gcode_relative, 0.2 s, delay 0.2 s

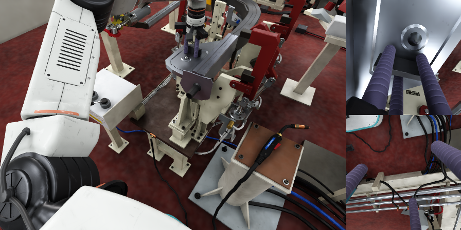R 444 -343 1103, 0 0 -100, 80 60 0, 116. L 742 372 963, 0 0 -100, -50 87 0, 42. Camera 117 42 1437, 49 34 -80, 57 -82 0

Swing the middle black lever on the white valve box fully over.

T2 G91 G1 X-1.2 Y0.5 Z24.1
